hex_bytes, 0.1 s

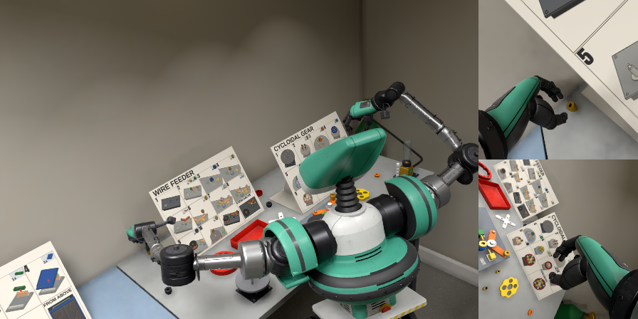R 345 832 1670, -6 95 32, -94 -16 30, 32, tips 15 23 124, 24 70 125, 6 70 125, -10 40 66, -22 39 60. L -489 1109 1462, -12 97 21, 46 24 -85, 31, tips 15 -23 124, 23 -69 125, 6 -70 125, -10 -40 66, -21 -39 60. Base. Camera 1169, -6 48 88, 99 12 0

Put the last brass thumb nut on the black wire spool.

800800800800800800AA18008008008008008008008008008008008008008008008267F78588417F97E0AC0800800800800800800800800800800800800800800800800800800
